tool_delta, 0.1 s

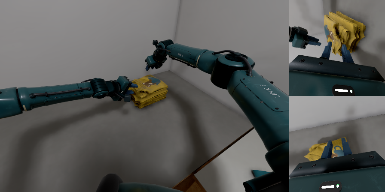R 35 322 681, -31 76 56, 85 -3 52, 30. L -58 353 494, 54 50 68, -55 82 -16, 32. Base. Head -14 39. Camera 1264, 0 63 78, 100 0 0

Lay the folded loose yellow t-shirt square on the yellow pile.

L513498498500500500500 B500500500 E500501
